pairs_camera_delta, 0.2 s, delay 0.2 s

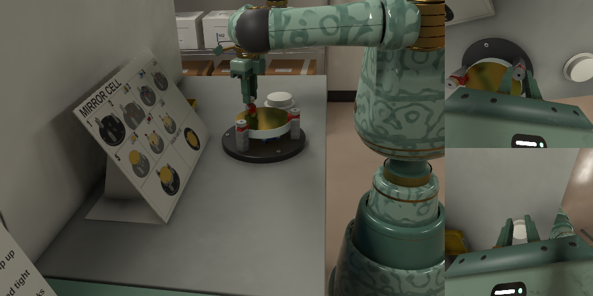R 186 -340 1499, 8 88 47, 99 -11 3, 24. L 78 -144 1267, 8 88 47, 56 -43 70, 25. Base. Camera 587, -8 -88 -48

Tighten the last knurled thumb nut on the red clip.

R: position x=+0 y=+0 z=+0 | L: position x=+0 y=+0 z=+1 rotation rx=+4.1 ry=+45.4 rz=+24.5 grip=-25 | base forward=+0 left=+0 turn_left=+0.0
